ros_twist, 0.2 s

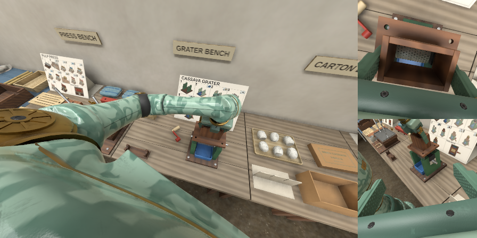R 340 -313 1148, 21 91 -35, 97 -24 -5, 110. L 446 82 995, 30 9 -95, 29 -96 0, 96. Base. Camera 103 41 1454, 52 34 -79, 55 -84 0

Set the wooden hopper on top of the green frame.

right_twist: {linear: {x: 0.000, y: 0.000, z: 0.000}, angular: {x: 0.00, y: 0.00, z: 0.00}}
right_gripper: {position: 0.110}
left_twist: {linear: {x: 0.002, y: 0.008, z: -0.020}, angular: {x: 0.00, y: 0.00, z: 0.00}}
left_gripper: {position: 0.086}
cmd_vel: {linear: {x: 0.000, y: 0.000}, angular: {z: 0.00}}
